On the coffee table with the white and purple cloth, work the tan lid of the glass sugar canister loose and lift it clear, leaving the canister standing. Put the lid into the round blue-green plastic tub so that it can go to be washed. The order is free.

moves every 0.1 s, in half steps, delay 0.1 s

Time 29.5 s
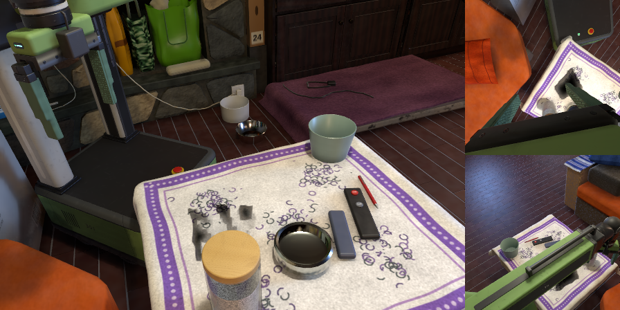C535 R434566377500600500545500589110e427499401

hold
R512500497498502498500
R529500493497506494500
R558498485493514487500
R588498478490522483500
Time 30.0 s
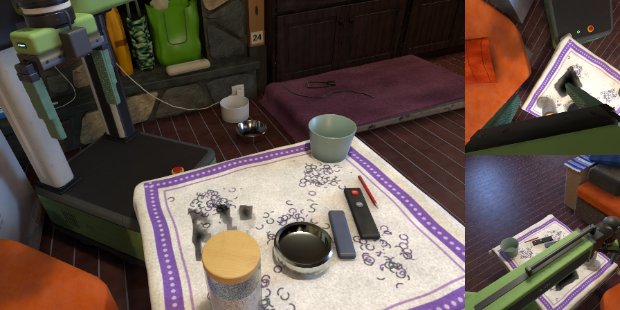C535 R436566377502600499547500588110e428499402

R611494468486530477500
R626490460482534474500
R627486454481534472500
R627482450479536472500
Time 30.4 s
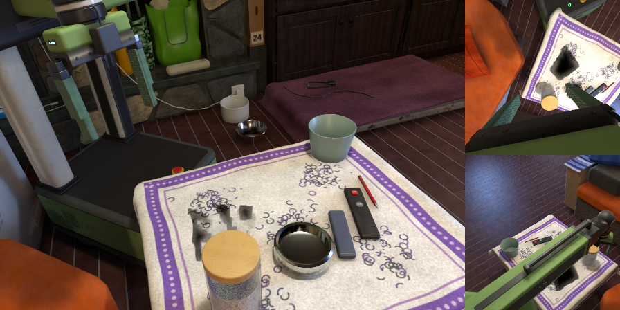C535 R454565371513599489561501579110e435499402

R620478447477536472500
R614472444474536473500
R604470446472534475500
R593468447472534477500
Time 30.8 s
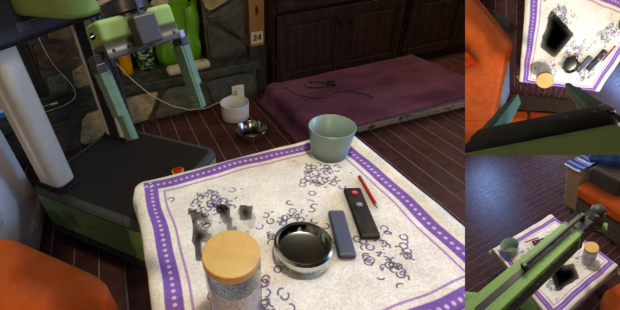C535 R474562362523594473576500565110e446499403

R575470455476528482500
R556474465481522486500
R534480477487514491500
R517488488
